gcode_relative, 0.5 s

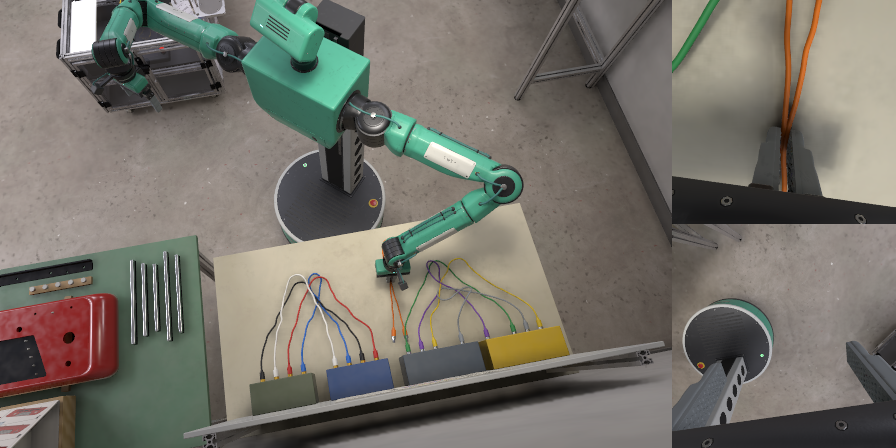R 347 -433 375, 0 0 -100, 0 -100 0, 110. L 348 503 14, 15 11 -98, 61 -79 1, 8. Base. Camera 728 568 1546, -28 -21 -94, -53 84 -3

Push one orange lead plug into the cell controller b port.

T2 G91 G1 X-9.0 Y-66.2 Z0.7 A1.1 B-1.2 C15.9 S0.1
